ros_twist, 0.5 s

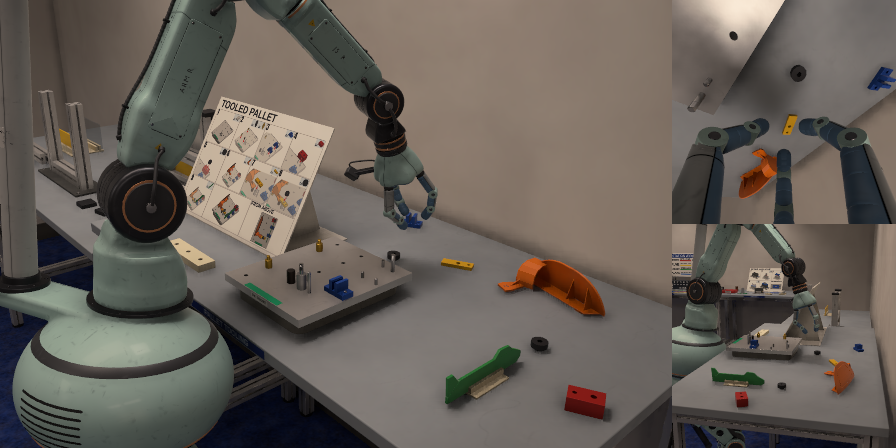R 389 -302 124, 27 -20 -94, 93 -22 31, 39, tips 0 -28 146, 24 14 146, -24 14 147. Base. Camera -792 -690 612, 84 39 -38, 43 -90 1

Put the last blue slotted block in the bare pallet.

twist: {linear: {x: 0.233, y: 0.080, z: 0.003}, angular: {x: 0.05, y: 0.09, z: 0.35}}
gripper: {position: 0.040}
thumb: {thumb_x: 0.000, thumb_y: 0.000, thumb_z: 0.000}
index: {index_x: 0.000, index_y: 0.000, index_z: 0.000}
middle: {middle_x: 0.000, middle_y: 0.000, middle_z: 0.000}
cmd_vel: {linear: {x: 0.000, y: 0.000}, angular: {z: 0.000}}
